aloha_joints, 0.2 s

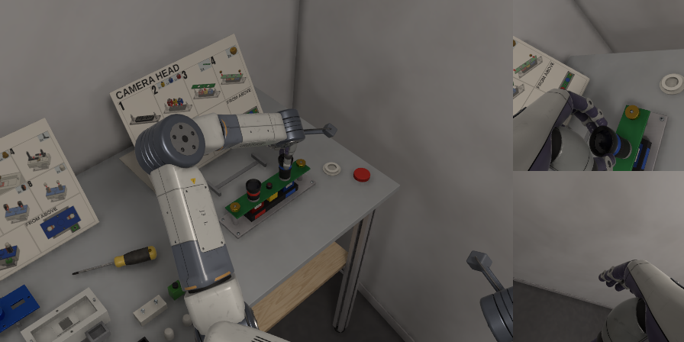R joints 117 13 -83 93 -99 96 -101, 519 42 274, 0 0 -100, 100 0 0, 96, tips 15 -12 123, 21 106 124, 4 106 125, -13 107 122, -28 104 102. L joints 11 130 -42 97 90 -48 77, 353 712 131, 0 0 -100, -26 -97 0, 33, tips 15 -22 124, 24 -70 125, 6 -70 125, -10 -42 57, -22 -41 52. Torso joints 605. Base. Camera -17 -206 1097, 21 67 -72, 95 -30 0
[0.193, 2.272, -0.730, 1.697, 1.568, -0.839, 1.338, 0.35, 0.015, -0.022, 0.124, 0.024, -0.070, 0.125, 0.006, -0.070, 0.125, -0.010, -0.042, 0.057, -0.022, -0.041, 0.052, 2.040, 0.228, -1.443, 1.629, -1.736, 1.667, -1.759, 1.00, 0.015, -0.012, 0.123, 0.021, 0.106, 0.124, 0.004, 0.106, 0.125, -0.013, 0.107, 0.122, -0.028, 0.104, 0.102, 0.605, 0.000, 0.000, 0.000]

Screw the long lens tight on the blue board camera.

[0.422, 2.213, -0.860, 1.679, 1.680, -0.693, 0.776, 0.19, 0.016, -0.034, 0.122, 0.023, -0.065, 0.124, 0.006, -0.065, 0.124, -0.010, -0.042, 0.057, -0.021, -0.042, 0.051, 2.039, 0.228, -1.444, 1.630, -1.738, 1.666, -1.758, 1.00, 0.015, -0.012, 0.123, 0.021, 0.106, 0.124, 0.004, 0.106, 0.125, -0.013, 0.107, 0.122, -0.028, 0.104, 0.102, 0.606, 0.000, 0.000, 0.000]
